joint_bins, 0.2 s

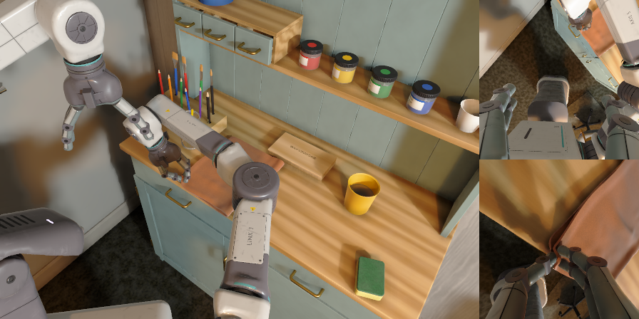R joints 107 22 -89 61 -108 104 -53, 706 -184 849, 0 -37 -93, 0 -93 37, 0, tips 0 -11 147, 12 6 148, -12 5 148. L joints 158 3 -107 60 -39 106 -34, 485 -70 1231, 0 0 -100, 0 -100 0, 126, tips 0 75 145, 12 -74 147, -12 -74 147. Torso joints 134. Camera -78 -240 1727, 68 -11 -72, -14 -99 2

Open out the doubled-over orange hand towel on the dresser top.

129 129 128 129 128 129 128 0 128 130 127 128 126 127 128 126 128 128 128 128 128 128 128 128 255 128 128 128 128 128 128 128 128 128 128
